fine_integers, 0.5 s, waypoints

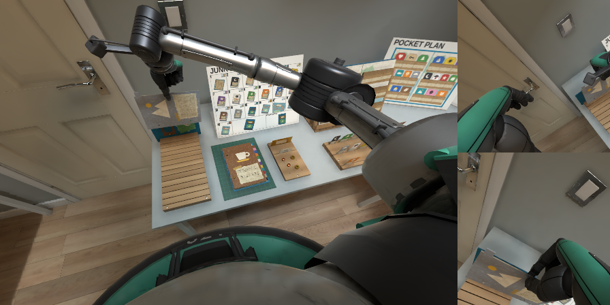R 543 56 261, 1 6 -100, 100 -8 0, 0, tips 15 40 124, 16 52 125, 6 44 66, -10 40 59, -21 40 53. L 406 275 507, 0 0 -100, -100 0 0, 96, tips 15 12 123, 21 -106 124, 4 -106 125, -13 -107 122, -28 -104 102. Base. Head -14 54. Camera 83 -17 577, 54 -14 -83, -25 -97 1
54291,5648,26091,-22747,-21024,-743,0,1486,4043,12438,1649,5230,12533,646,4363,6609,-951,3972,5867,-2103,3970,5300,40643,27477,50688,22203,-22207,-16,9600,1506,1199,12309,2110,-10568,12423,398,-10622,12529,-1254,-10689,12155,-2814,-10438,10221,0,0,0,-2486,9472

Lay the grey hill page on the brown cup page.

52570,-1138,24091,-23019,-16343,-267,0,1685,4843,12139,1760,4360,12190,647,4469,6237,-1048,4149,5667,-2095,4053,5163,40578,27376,50733,22220,-22208,-17,9600,1506,1199,12309,2110,-10568,12423,398,-10622,12529,-1255,-10689,12155,-2814,-10438,10221,17,-20,3,-2487,9442
